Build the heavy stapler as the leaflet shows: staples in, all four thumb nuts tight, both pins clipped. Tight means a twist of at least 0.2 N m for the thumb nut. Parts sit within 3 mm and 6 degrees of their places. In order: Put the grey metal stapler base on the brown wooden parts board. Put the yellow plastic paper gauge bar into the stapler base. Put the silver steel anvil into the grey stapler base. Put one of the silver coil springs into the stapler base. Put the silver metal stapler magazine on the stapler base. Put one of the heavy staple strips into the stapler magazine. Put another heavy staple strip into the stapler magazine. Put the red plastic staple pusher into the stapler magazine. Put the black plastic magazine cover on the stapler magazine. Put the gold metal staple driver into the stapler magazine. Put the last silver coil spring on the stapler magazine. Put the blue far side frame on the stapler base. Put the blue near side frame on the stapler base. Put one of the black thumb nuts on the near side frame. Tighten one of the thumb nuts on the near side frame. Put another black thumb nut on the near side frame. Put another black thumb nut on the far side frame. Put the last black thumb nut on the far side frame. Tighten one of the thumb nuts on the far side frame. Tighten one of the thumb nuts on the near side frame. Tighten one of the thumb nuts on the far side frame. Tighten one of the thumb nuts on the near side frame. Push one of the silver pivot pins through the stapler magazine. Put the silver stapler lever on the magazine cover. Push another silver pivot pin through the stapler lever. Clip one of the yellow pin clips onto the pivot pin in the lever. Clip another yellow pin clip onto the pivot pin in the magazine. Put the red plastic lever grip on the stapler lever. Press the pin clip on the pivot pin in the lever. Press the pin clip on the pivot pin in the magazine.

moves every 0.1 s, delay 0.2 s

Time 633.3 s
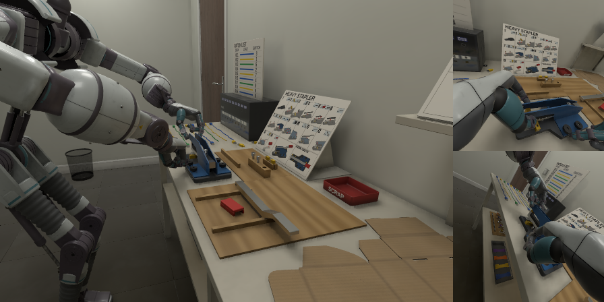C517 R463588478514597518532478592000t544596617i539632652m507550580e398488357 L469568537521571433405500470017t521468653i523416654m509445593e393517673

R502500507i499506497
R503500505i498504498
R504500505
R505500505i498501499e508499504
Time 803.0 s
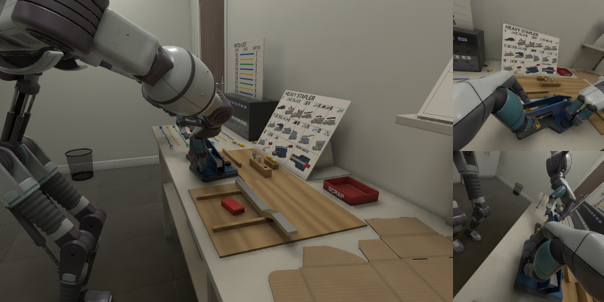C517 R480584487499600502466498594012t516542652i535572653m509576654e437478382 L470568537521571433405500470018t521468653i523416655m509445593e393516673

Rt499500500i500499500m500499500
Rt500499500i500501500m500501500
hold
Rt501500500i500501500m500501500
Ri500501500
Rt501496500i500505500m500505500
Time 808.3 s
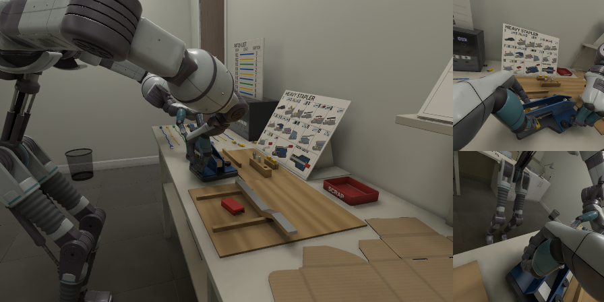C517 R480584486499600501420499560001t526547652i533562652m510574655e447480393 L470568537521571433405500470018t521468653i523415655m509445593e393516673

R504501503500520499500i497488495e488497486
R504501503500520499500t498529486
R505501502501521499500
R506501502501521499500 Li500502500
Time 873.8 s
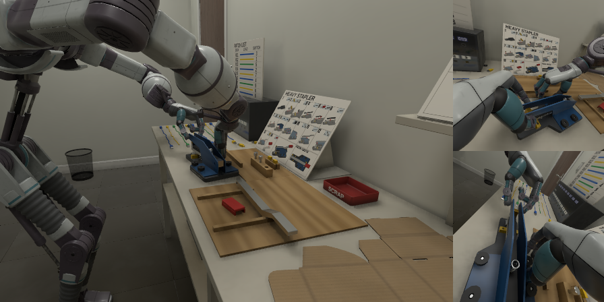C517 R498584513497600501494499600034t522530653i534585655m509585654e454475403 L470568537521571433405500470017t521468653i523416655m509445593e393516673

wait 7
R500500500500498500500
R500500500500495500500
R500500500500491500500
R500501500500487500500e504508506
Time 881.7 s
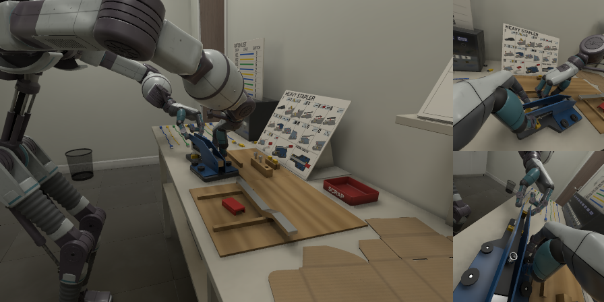C517 R498584512496600500473499596012t519540652i534572654m508574654e456480406 L470568537521571433405500470017t521468653i523416655m509445593e393516673

R501500501501510500500
hold
R501500501500503500500
hold
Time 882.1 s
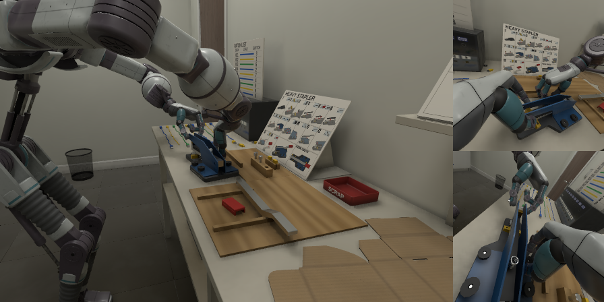C517 R498584512496600501484498599012t520540652i534572654m508574654e455478404 L470568537521571433405500470017t521468653i523416655m509445593e393516673

hold
hold
hold
hold
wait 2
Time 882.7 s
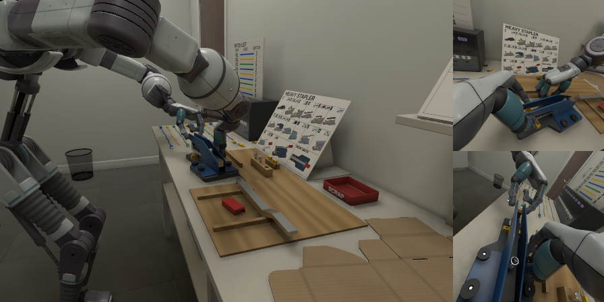C517 R498584513496600501485499599013t520540652i534572654m508574654e455478403 L470568537521571433405500470017t521468653i523416655m509445593e393516673

Rt511526491i497486495m500487495
Rt504510497i499495498m500495498
Rt500499500i500501500m499500500
Rm500501500
Rm500501500
Rt501500500i500501500m500501500
Rt501498500i500503500m500503500
Rt502494500i500509500m500507500
Rt503492500i500513500m501508500
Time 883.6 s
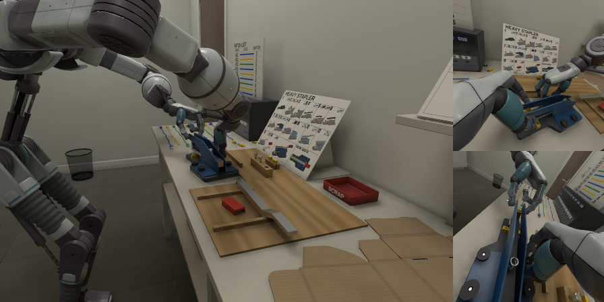C517 R498584513496600501486499599017t519537653i535574654m508576654e455478403 L470568537521571433405500470017t521468653i523416655m509445593e393516673

R500500500t502494500i499511500
Rt501498500i499505500
Ri499500500
Ri500498500
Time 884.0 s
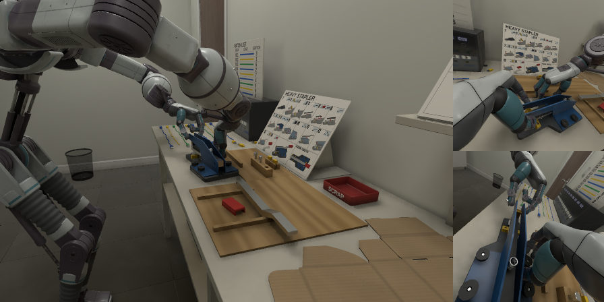C517 R499584513496600501486499599035t521530653i534586654m509584654e455478403 L470568537521571433405500470017t521468653i523416655m509445593e393516673

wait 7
R500500500500498500500
R500500500500495500500e502500503
R500500500500491500500
R500500500500488500500
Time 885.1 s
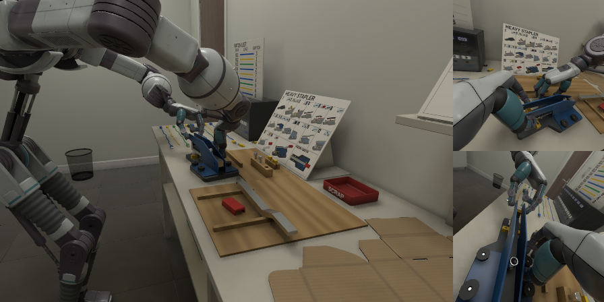C517 R498584513496600501485499599034t521530653i534585654m509584654e455478403 L470568537521571433405500470017t521468653i523416655m509445593e393516673

R500500500500486500500
R500501500500485500500
R501500501500484500500e507504513
R499500501500484500500
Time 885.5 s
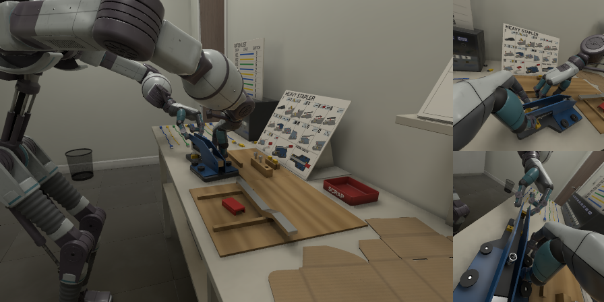C517 R498584513496600500470499595034t521530653i534585654m509584654e456480406 L470568537521571433405500470017t521468653i523416655m509445593e393516673

R500500501499485500500t500501500
R500501500499485500500
R501500500500485500500
R500500499500486500500e507501514
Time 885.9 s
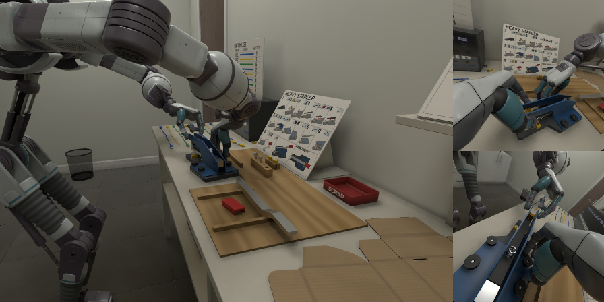C517 R498584513497600500450499586034t521530653i534585654m509584654e459482410 L470568537521571433405500470017t521468653i523416655m509445593e393516673

R500500500499489500500
R500500501499493500500t500500501
hold
hold
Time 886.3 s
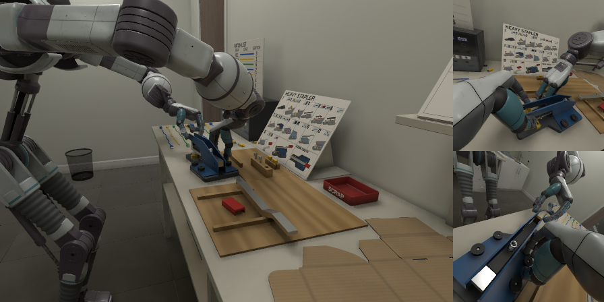C517 R498583513497600499434499575033t522531653i534585654m509584654e461483415 L470568537521571433405500470017t521468653i523416655m509445593e393516673

hold
hold
hold
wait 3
Rt499500499
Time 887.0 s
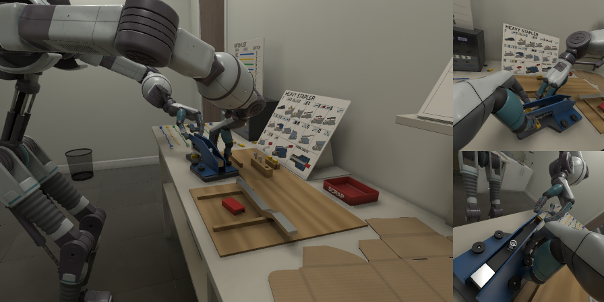C517 R498584513497600498432499573033t522531653i534585654m509584654e462483416 L470568537521571433405500470017t521468653i523416655m509445593e393516673

Rt500504499i500498500m500497500
Rt500506500i500496500m500495500
Rt500504500
Rt500503500i500496500m500495500
Rt500504500i500496500m500495500
R500500500t500499500i500496500m500495500
Ri500496500m500495500
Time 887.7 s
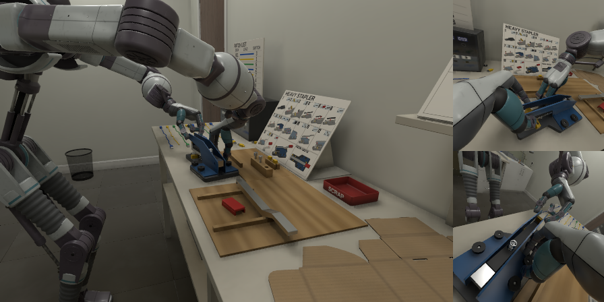C517 R498584513497600498432499573024t522535653i534581654m509579654e462483416 L470568537521571433405500470017t521468653i523416655m509445593e393516673

Ri500496500m501500500
Ri500496500m500501500
Ri500496500
Rt500504499i499499499m500497499
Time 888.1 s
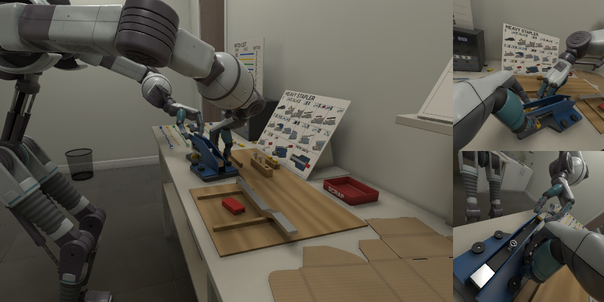C517 R498584513497600498432499573021t521535653i534575654m509576655e462483416 L470568537521571433405500470017t521468653i523416655m509445593e393516673

Rt501515496i498494498m500492497
R500500500500499500500t501518495i498493497m500491496
Rt502518495i499491497m499491496
R500500500t502521494i499490497m499489496
R500500500500501500500t502522493i498489496m499489495
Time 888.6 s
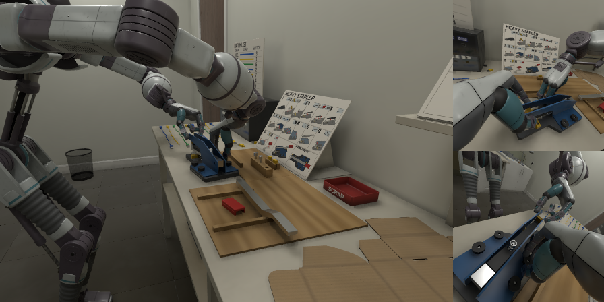C517 R498584513497600498432499573017t522537652i533574654m509575654e462483416 L470568537521571433405500470017t521468653i523416655m509445593e393516673

R500500500500504500500t502522493
R500499500500507500500m499488495
R501499500500509500500t502523493
R501499500500510500500
